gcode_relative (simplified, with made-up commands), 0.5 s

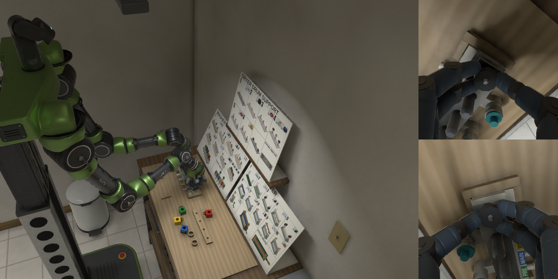R 586 -27 70, 0 0 -100, -98 18 0, 14, tips 0 -15 143, 12 18 146, -12 14 145. L 587 164 70, 0 0 -100, 88 47 0, 15, tips 0 15 144, 12 -16 146, -12 -17 146. Base. Camera 172 -1090 1353, 31 70 -65, 92 -38 4

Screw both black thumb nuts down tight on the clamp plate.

T1 G91 G1 X0.8 Y0.4 Z-0.6 A-0.1 B-0.4 C-0.9 S0.0
T1 M100 (thumb) 0.0 2.1 -1.2
T1 M100 (index) 0.0 -1.3 -0.8
T1 M100 (middle) 0.0 -1.8 -0.8
T2 G91 G1 X-0.2 Y0.5 Z0.3 A-0.1 B-0.2 C-19.8 S0.0
T2 M100 (thumb) 0.0 -5.0 -2.5
T2 M100 (index) 0.0 3.6 -1.5
T2 M100 (middle) 0.0 4.5 -1.5
